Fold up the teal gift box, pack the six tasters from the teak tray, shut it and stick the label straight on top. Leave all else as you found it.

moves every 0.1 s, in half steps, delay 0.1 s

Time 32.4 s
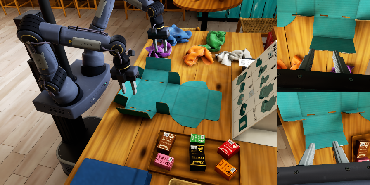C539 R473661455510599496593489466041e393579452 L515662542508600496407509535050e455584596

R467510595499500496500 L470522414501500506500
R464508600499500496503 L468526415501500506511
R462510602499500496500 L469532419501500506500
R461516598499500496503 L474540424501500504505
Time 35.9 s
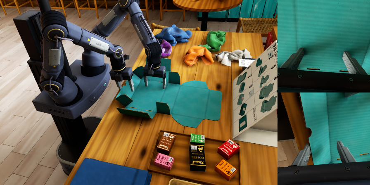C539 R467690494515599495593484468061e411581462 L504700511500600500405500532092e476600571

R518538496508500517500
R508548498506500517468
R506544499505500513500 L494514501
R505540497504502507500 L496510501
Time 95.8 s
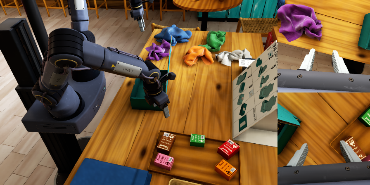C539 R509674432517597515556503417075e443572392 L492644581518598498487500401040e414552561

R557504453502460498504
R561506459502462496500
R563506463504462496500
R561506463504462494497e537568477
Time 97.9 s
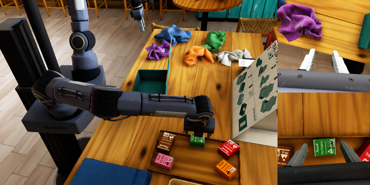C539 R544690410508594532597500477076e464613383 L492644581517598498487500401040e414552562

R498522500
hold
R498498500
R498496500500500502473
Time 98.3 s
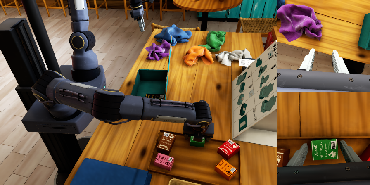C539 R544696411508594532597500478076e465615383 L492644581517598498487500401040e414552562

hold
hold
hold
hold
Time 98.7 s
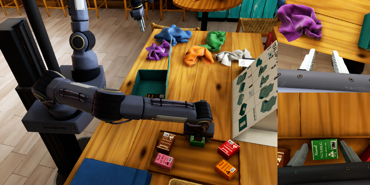C539 R544696411507594532597501478067e465616384 L492644581517598498487500401040e414552562

hold
R498494500
R498474500
R498448500500500498490
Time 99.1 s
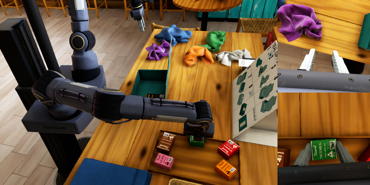C539 R543696411507595532597501477056e465615384 L492644581517598498487500401040e414552562

R500428500
R500424498
R500450498
hold
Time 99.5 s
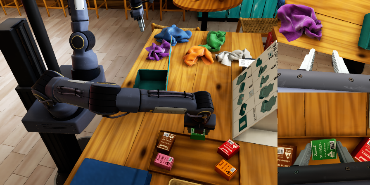C539 R544683410508594532597500478056e463608384 L492644581518598498487500401040e414552562

R498498500
hold
hold
hold
R488472506498504502500e490486496
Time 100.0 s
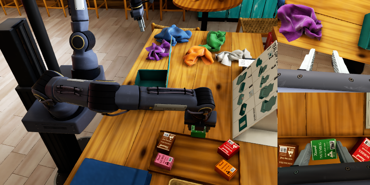C539 R544680410508594532597500478056e463607384 L492644581517598498487500401040e414552562

R474448513498510502500
R443448529496520502500
R417470542496530504500
R405484552496534504500
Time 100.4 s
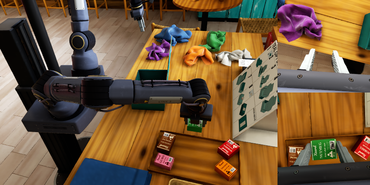C539 R538673413509595530595500470056e458599382 L492644581517598498487500401040e414552562

R409492552496536504500
R411492554496538504500
R413490552498536504500
R413490556498538502500
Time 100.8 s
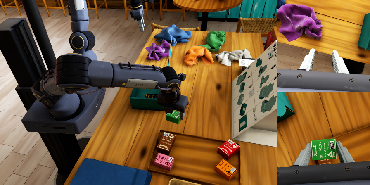C539 R519671424514596523584501446056e445582383 L492644581517598498487500401040e414552561

R421492562498538502500
R432494571498538502500
R444494575498538500500
R458494581498538500500e503470558
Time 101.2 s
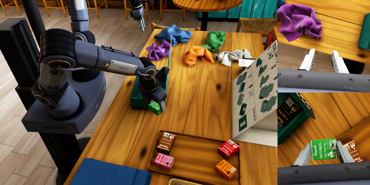C539 R503669437519597517566500425056e438569392 L492644581517598498487500401040e414552561

R472494587498538500500e515480562
R488496594500538500500e530488573
R502498600500538498500e538494581
R516500598500536498500
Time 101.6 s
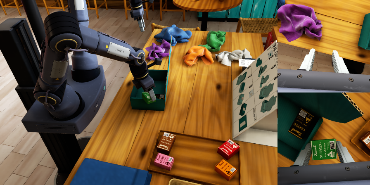C539 R497668456523597510543499410056e440563407 L492644581518598498487500401040e414553561

R526500601500534496500
R532500599500532496500
R536502597502530496500
R538504597502530494500
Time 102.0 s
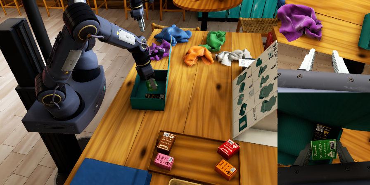C539 R502669477526597503519498402056e449565425 L492644581518598498487500401040e414553561

R540504597502530494500
R540502597502530492500
R540506595502528492500e526544591
R530522577502522494500
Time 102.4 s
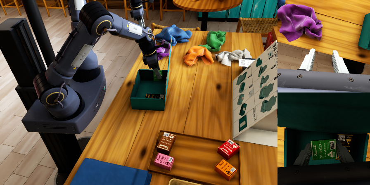C539 R511670498530595498496499400056e456572446 L492644581518598498487500401040e414553562

R521538556502516496500
R509528526502508496500
R502510508
hold
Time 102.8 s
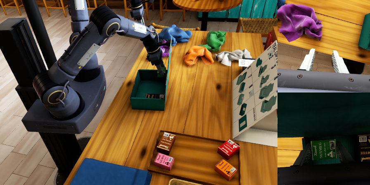C539 R516676511532595494484500401056e460580459 L492644581517598498487500401040e414553562

R498498498500500500500
hold
R498504498
R496528496
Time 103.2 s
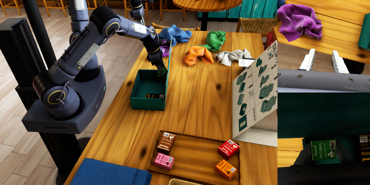C539 R516676511532594494483500401056e460580459 L492644581517598498487500401040e414552562

R494556494500502502500
R498570494
R502568494
R502558496
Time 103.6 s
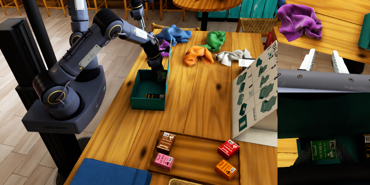C539 R516686511531595494483499402056e462584461 L492644581517598498487500401040e414553562

R498546498500500498514
R498526500500500498507
hold
hold
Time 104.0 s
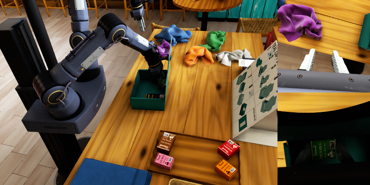C539 R516696510532595494483499402059e464589465 L492644581517598498487500401040e414552562

hold
hold
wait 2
R496468498
R494434498e491468474
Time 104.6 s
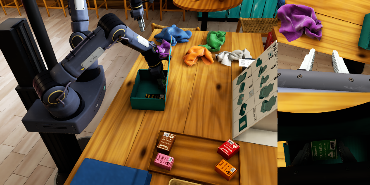C539 R516696510532595494483500402063e464589465 L492644581517598498487500401040e414552562

R494406498
R492402490500498500500
R485426458500492500500
R478456422500488498504
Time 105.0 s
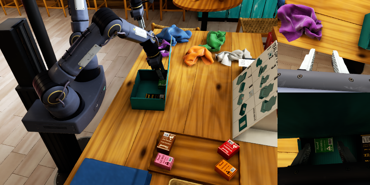C539 R516679510532594494483500401063e460580459 L492644581517598498487500401040e414552562

R474478399502486498500
R470486395502484498500
R470494393500484498500
R470496391500484498500
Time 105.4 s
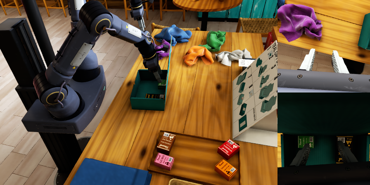C539 R511673491534594499494501400067e454569442 L492644581517598498487500401040e414552561

R470498393500484498500e468474415
R472498391500484498500
R478498390500484498500
R484498388500484498500
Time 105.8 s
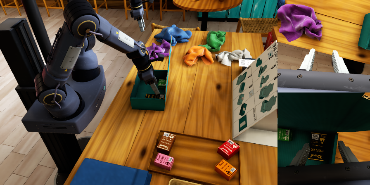C539 R505672469536593503506501400067e447563425 L492644581517598498487500401040e414552561

R492500392500482496500
R502502394500482496500
R518502398500482496500
R536502403500482496500
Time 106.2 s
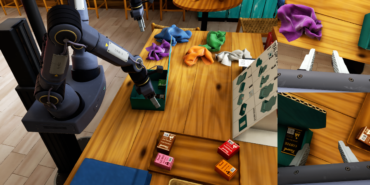C539 R504673446537592508519501402067e438562408 L492644581517598498487500401040e414552561

R554504407500480494500
R566506415500480494500
R578506424500482494500
R583504436498482494500
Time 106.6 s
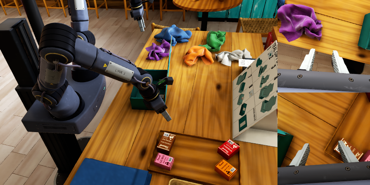C539 R514674426539591514532501405067e438569392 L492644581518598498487500401040e414552561

R589504444498484494500
R591502452500484494500e539574459
R595500452500484494500e543578465
R593500452498486494500e544576479
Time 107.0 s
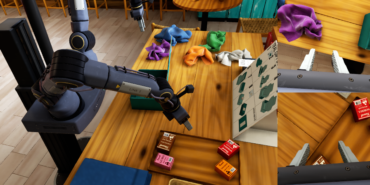C539 R533675414540590519544499410067e445583382 L492644581518598498487500401040e414553562

R597500452498486492500
R597502454500486494500
R595504456500486494500
R589508460498486494500
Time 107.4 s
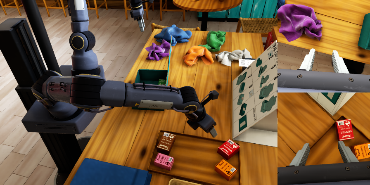C539 R554675404541588523553497415067e455600379 L492644581518598498487500401040e414553562

R577516466498490494500
R559524475500492494500
R532518487
R510506496
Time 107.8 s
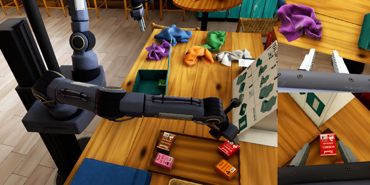C539 R570679396542587527560496420067e468617387 L492644581518598498487500401040e414553562

R500498498
hold
hold
R502514500498500500500
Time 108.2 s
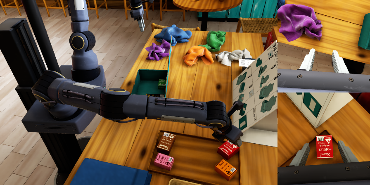C539 R572680396542586527561495421067e469620388 L492644581518598498487500401040e413553562

R504536500
R504552502
R504554502
R500548502
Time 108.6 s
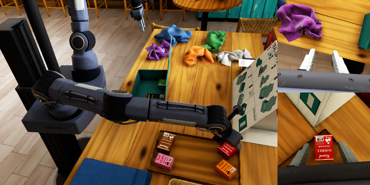C539 R573687396542587526561495421067e471624390 L492644581517598498487500401040e414553562

R498542502
R498526500
hold
hold
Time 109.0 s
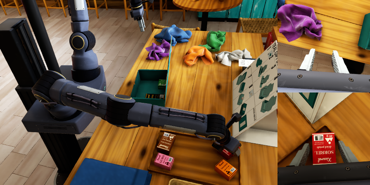C539 R573696396542587526561495421067e472629391 L492644581518598498487500401040e414553562

R496496500500500500474
hold
hold
R498498500
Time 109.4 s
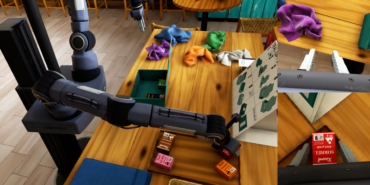C539 R573696396542587526561495421067e472629391 L492644581518598498487500401040e414553562

hold
hold
R498496500
R498478500
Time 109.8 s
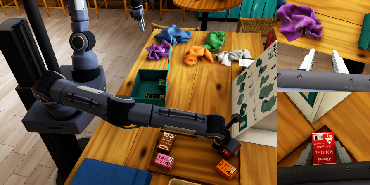C539 R573696396542587526561495421049e472629391 L492644581517598498487500401040e414553562

R498452500
R496428500
R494418502
R492438504
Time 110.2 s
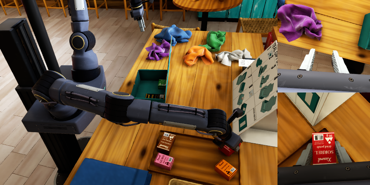C539 R573687396542587526561495421049e471624390 L492644581517598498487500401040e414553562

hold
R498496500
hold
hold
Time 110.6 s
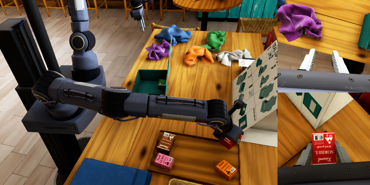C539 R572680396542587526561495421049e470619390 L492644581517598498487500401040e414553562

R488472504
R476450509500504500500
R456452519500510500500e455434459
R435474531500512500500
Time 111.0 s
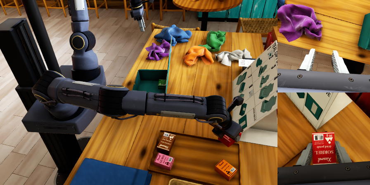C539 R570675397543587526560495420049e468614388 L492644581517598498487500401040e414553562

R421486536502514500500
R409494540502516502500
R403496544502516504500
R399496548502516504500
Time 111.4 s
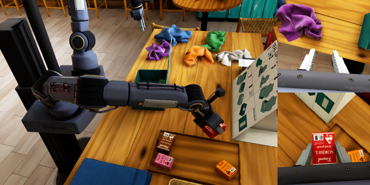C539 R555671404545587521551495414049e454597380 L492644581517598498487500401040e414552561

R397496546502518502500
R397500540500518502500
R399498540500516502500
R399496542502516502500e453434541
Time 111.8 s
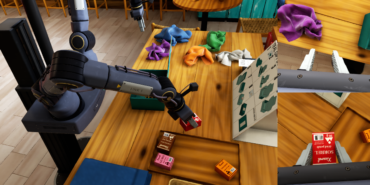C539 R534671413547587516539496408049e443579384 L492644581517598498487500401040e414552561

R401492548502518502500e457436551
R407492554500520504500e463440563
R415492562500520504500e470444575
R418496574502520502500e476450584
